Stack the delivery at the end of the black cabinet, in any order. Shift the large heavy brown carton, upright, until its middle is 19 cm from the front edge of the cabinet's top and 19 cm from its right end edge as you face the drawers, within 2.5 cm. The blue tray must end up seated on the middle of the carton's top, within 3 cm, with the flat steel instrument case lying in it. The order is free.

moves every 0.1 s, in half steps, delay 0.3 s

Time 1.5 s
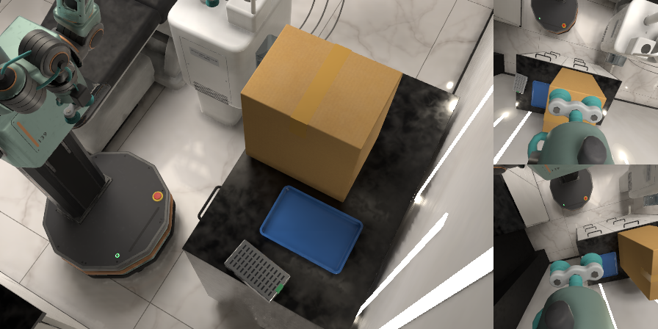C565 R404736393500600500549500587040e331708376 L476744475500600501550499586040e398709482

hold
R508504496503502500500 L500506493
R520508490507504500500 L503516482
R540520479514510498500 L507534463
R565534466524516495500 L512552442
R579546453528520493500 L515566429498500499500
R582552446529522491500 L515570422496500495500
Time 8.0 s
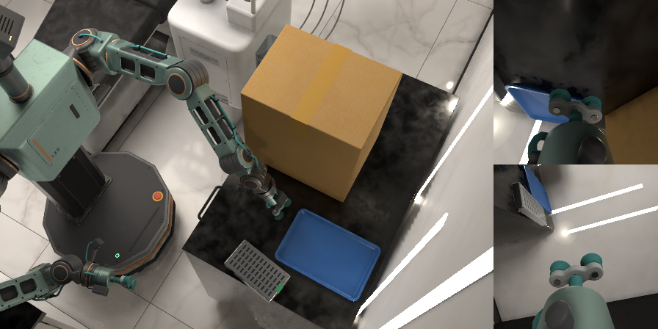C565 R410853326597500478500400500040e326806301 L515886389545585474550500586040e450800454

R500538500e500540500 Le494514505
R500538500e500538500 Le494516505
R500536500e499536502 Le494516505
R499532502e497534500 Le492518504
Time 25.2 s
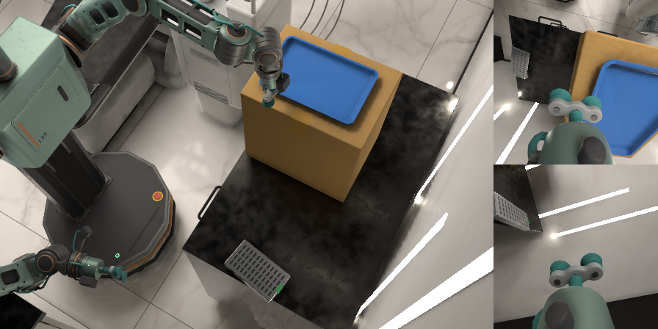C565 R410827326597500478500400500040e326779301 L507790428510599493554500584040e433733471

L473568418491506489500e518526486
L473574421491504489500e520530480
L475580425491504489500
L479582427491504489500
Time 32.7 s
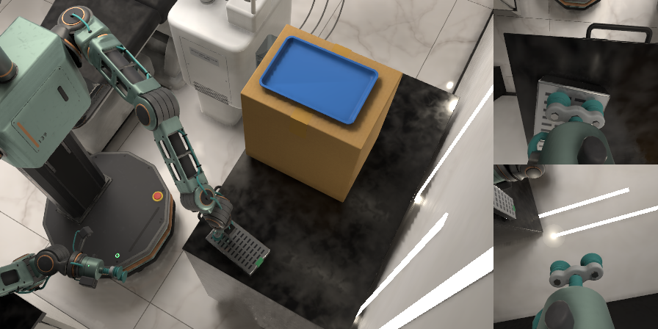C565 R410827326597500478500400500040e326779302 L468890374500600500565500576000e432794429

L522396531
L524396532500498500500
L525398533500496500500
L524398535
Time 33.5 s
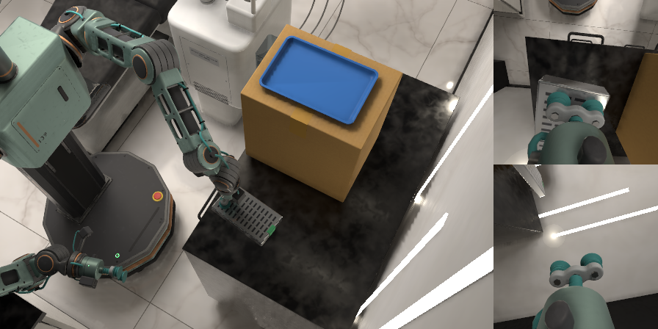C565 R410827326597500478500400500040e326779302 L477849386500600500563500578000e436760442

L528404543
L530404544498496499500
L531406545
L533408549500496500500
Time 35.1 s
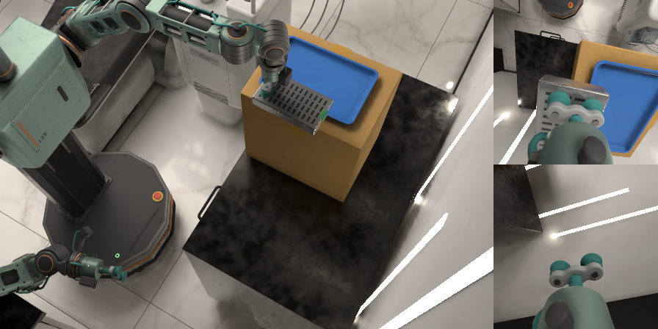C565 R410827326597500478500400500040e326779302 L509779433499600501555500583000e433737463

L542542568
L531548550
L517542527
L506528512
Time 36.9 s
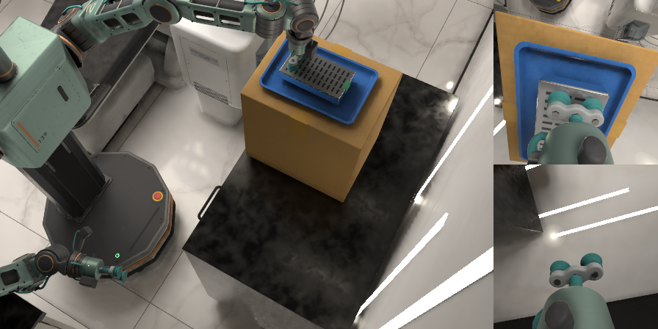C565 R410827326597500478500400500040e326779302 L525793460500600500553500584000e445745475

L500508500
L500512500
L502498501
hold
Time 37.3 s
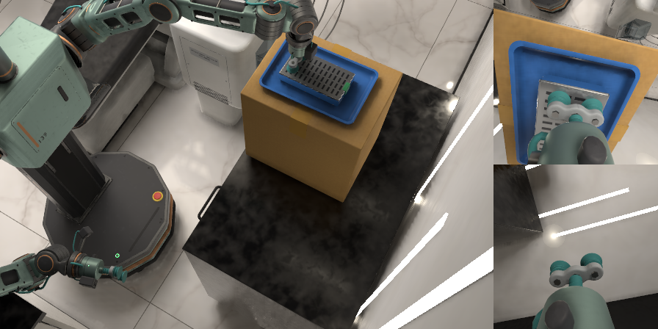C565 R410827326597500478500400500040e326779301 L525795460500600500554500584000e445745476

hold
hold
L497498500
hold
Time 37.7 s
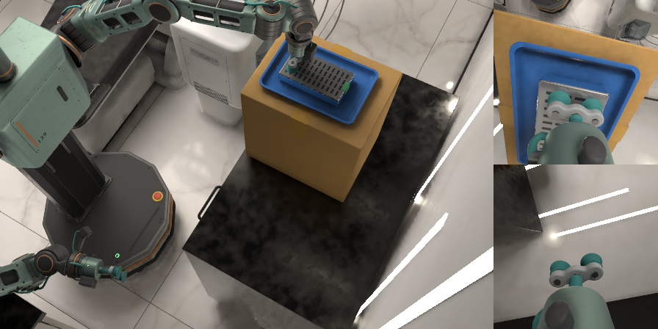C565 R410827326597500478500400500040e326779301 L525795460500600500554500584000e445745476

L500500500500500500530
hold
hold
hold
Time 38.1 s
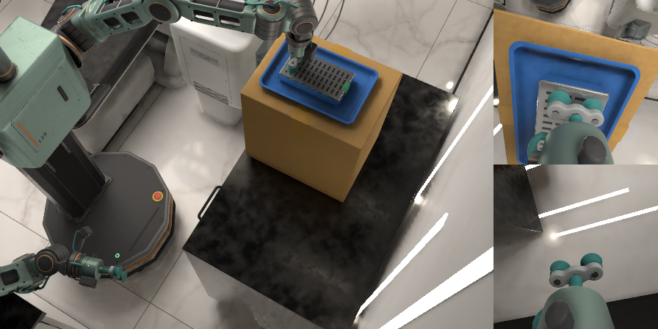C565 R410827326597500478500400500040e326779301 L525795460500600500553500585000e445745476

L499498502
L495486506
L485470521500502497500
L467454542500502493500
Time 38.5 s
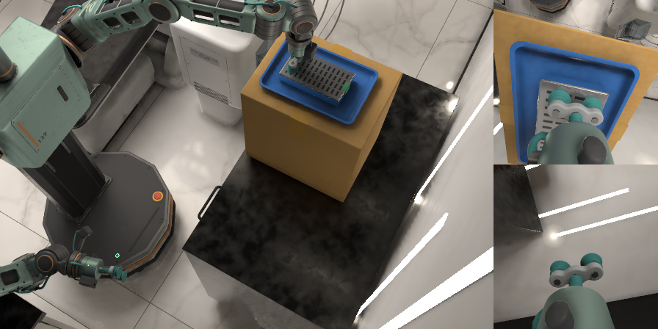C565 R410827326597500478500400500040e326779301 L525795460500600500553500585040e445745476

L450448562502502487500
L439458577503502482500
L434482583505502476500
L439514584506498472500
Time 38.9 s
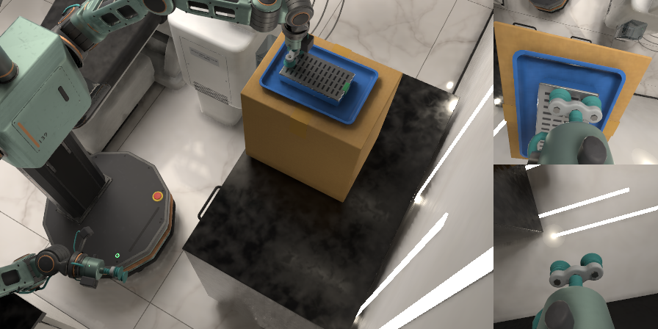C565 R410828326597500478500400500040e326779302 L522789464503600500554498584040e440737480

L445544579508496469500
L455570569506494468500
L464588556505494466500
L473596544505492466500
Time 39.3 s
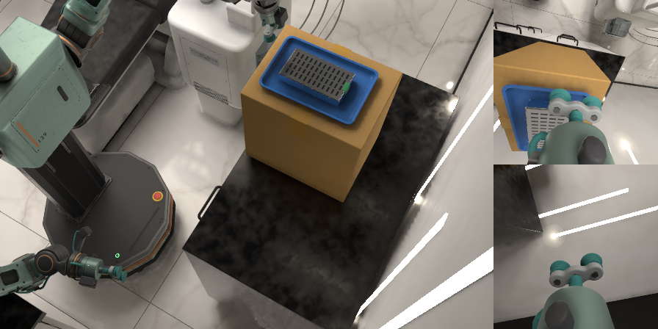C565 R410827326597500478500400500040e326779301 L509785481521598503553486584040e422720498

L477600538502492467500e507518552
L482604531499494467500e525528550
L487606528496496465500
L492606521492498464500
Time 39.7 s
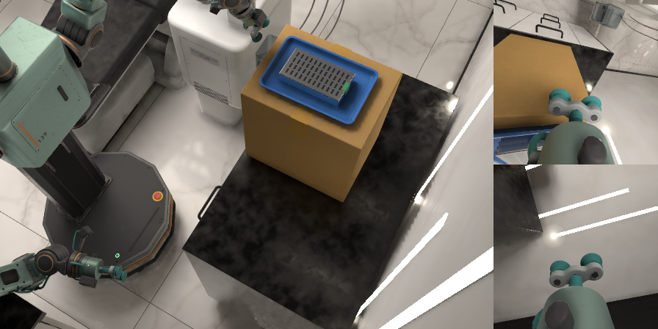C565 R410827326597500478500400500040e326779302 L501802494544589508544471585040e414717514

L495602516486502465500
L499594509482504467500
L502584504481508469500
L506572499477510471500
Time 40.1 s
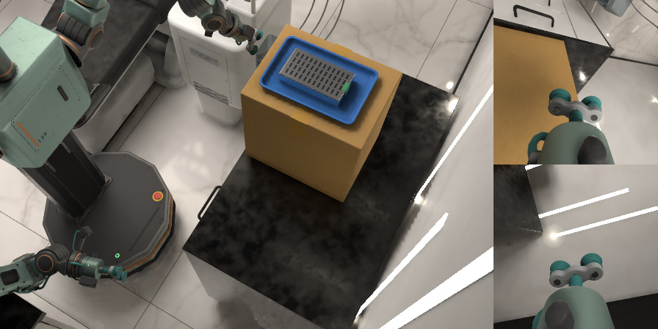C565 R410827326597500478500400500040e326779301 L498825500565575507532464588040e422725524

L506562495476512472500e515616598
L510552493474514474500e517608569
L513544489474516474500e517610555
L514538488474516474500e505626561
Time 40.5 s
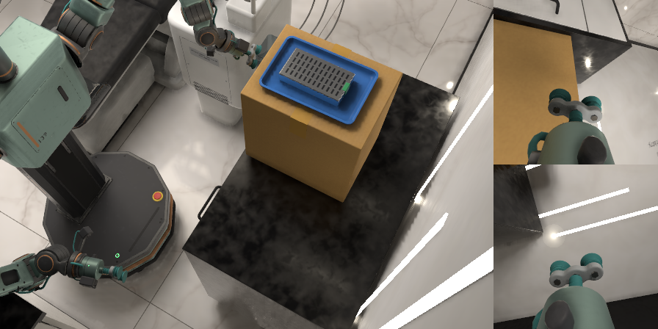C565 R410827326597500478500400500040e326779302 L498843501580559493529471591040e431746542

L515532489474516474500
L514524491478516476500
L511520491480516480500e468614544
L513516492481514481500e487582521
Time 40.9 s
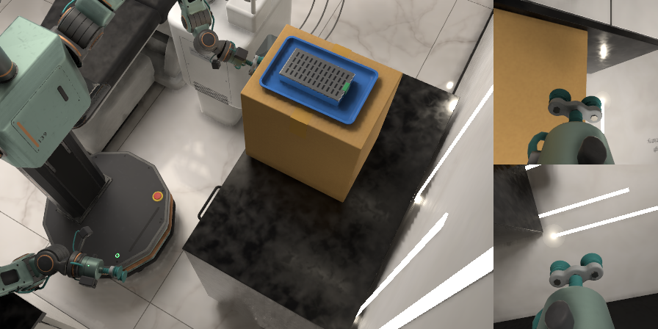C565 R410827326597500478500400500040e326779301 L500853499588542476534483593040e434769555

Re498500499 L514512495484512481500e522540484
L513512492485512484500e549516457
L514512488483512485500e552520449
L518512486483512483500e545534449
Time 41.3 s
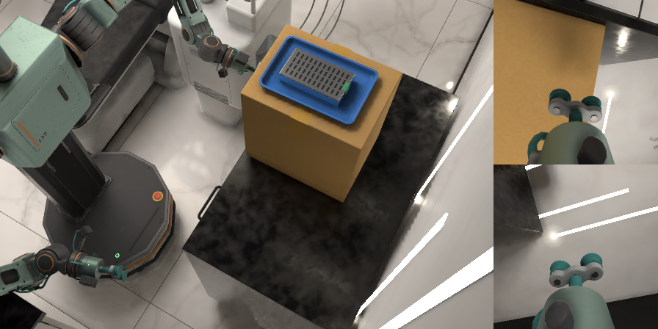C565 R410827326597500478500400500040e326779302 L502858497589527464540492591040e430792564

L516508485483510483500e539540454
L514504488488506486500e522536469
L509502491494502491500
hold
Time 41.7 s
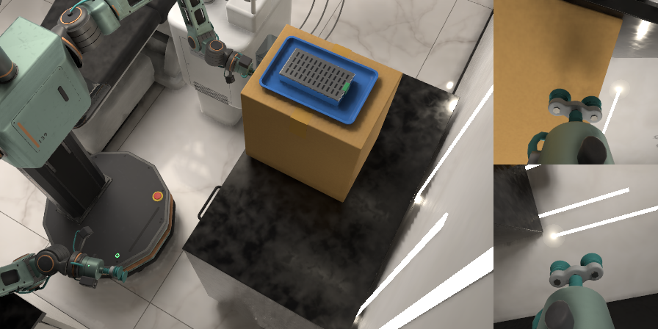C565 R410827326597500478500400500040e326779301 L505861495588509453548498588040e440797554

L501500498
hold
L500500500
L501500498500500500460
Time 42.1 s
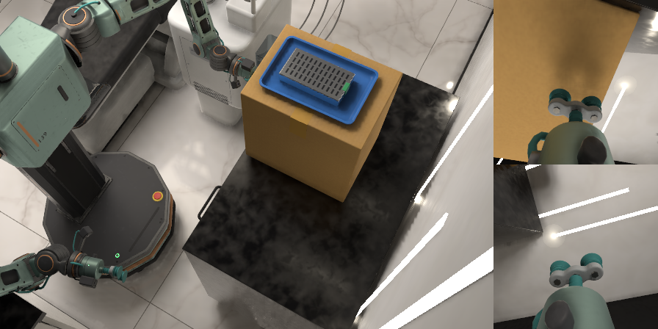C565 R410827326597500478500400500040e326779301 L507862493587500450550500587040e443802550

L506500495e499502502
L513500492e500502500
L519500491e502502497
L521498488e505504494
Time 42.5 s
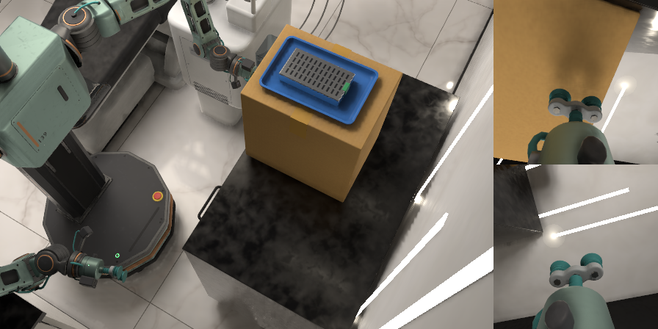C565 R410827326597500478500400500040e326779301 L508862492587500450550500587040e443802549

L518500489e506504492
L514500491e506502492
L509500494e504500495
L504502498
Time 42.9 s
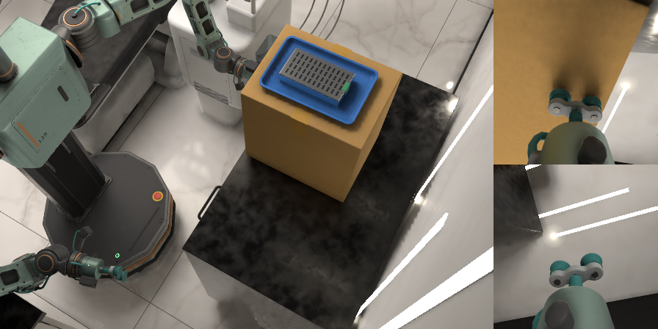C565 R410827326597500478500400500040e325779301 L511862490587500450550500587000e444803549

L504502498
hold
hold
R509504511e507514498 L504502495
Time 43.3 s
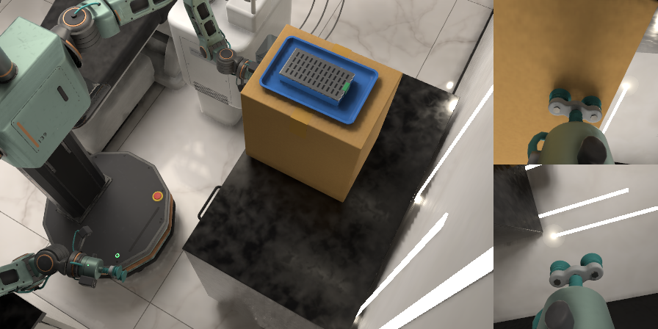C565 R409827326597500478500400500040e325779302 L513862489587500450550500587000e445803547

R520510527e511540495 L500502490
R535518550e530568497 L496502482
R545522567500498500500e544588505 L488502472
R549524578e557600514 L481502461
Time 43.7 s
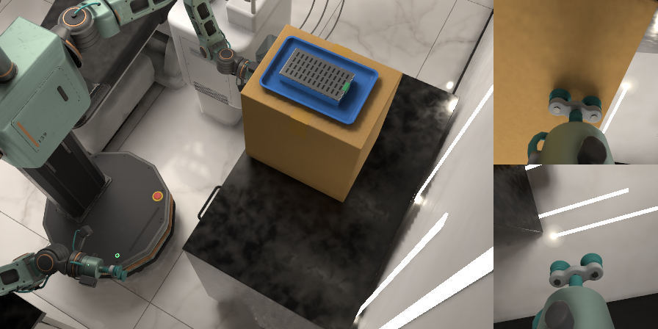C565 R410827327597500478500400500040e326780301 L513862489587500450550500587000e445803547

R549524583501498498500e556610521 L479502455
R548522587501498498500e557618534 L479502450
R544520589e556618546 L478502449e505512489
R544520592500498500500e554616559 L477502451e501518498
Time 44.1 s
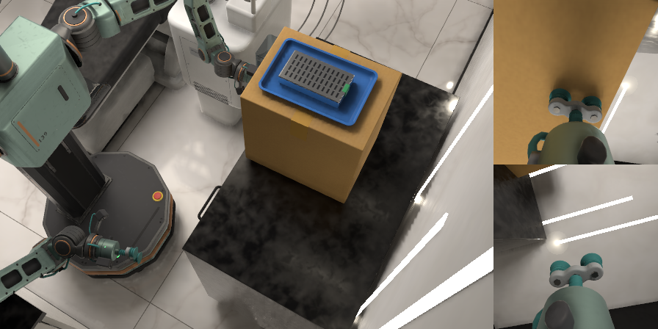C565 R419831341598500479501400500040e335798302 L511862486588500452548500588000e446803546

R544520592500496500500e545614567 L477502453e498520496
R544518592e541610577 L475500452e502518494
R544518592e535606588 L475500450e505518486
R547518591e530598594 L477500451e507518488
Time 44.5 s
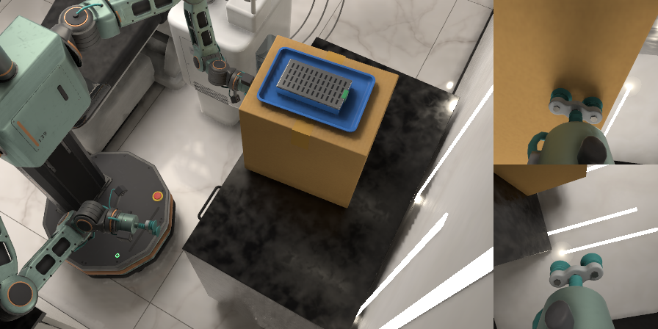C565 R428835358598501480500400500040e347823312 L507862478588500452548500588000e447806543

R550518588500496500500e520590599 L477500451e504522488
R552516588e513582601 L477500451500502500500e503528485
R554518586e521560600 L477500451500498500500e503534480
R558518584501496498500e537528589 L477500453500498500500e501536478
